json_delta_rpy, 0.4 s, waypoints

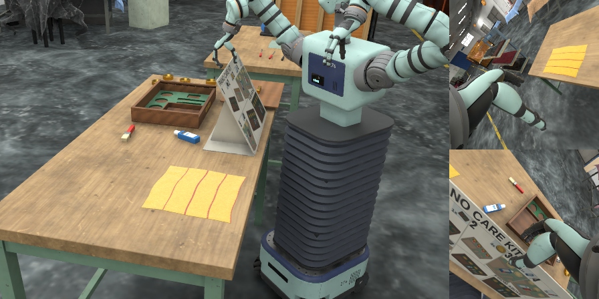R 413 -216 272, -27 26 -93, 66 -66 -37, 45, tips 13 10 105, 18 68 105, 3 68 105. L 379 269 403, 1 -1 -100, -97 -26 0, 81, tips 13 10 103, 18 -89 104, 3 -90 105. Base. Camera 1353 1113 725, -52 -73 -45, -83 56 4

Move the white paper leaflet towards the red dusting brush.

{"right": {"position": {"x": -4.2, "y": 7.6, "z": -21.5}, "rotation": {"roll": 0.0, "pitch": -0.5, "yaw": 0.0}, "grip": 0.55, "thumb": {"thumb_x": 0.6, "thumb_y": 0.1, "thumb_z": -0.6}, "index": {"index_x": 0.0, "index_y": -0.3, "index_z": 0.0}, "middle": {"middle_x": 0.0, "middle_y": 0.2, "middle_z": 0.0}}, "left": {"position": {"x": 0.0, "y": 0.0, "z": 0.1}}}
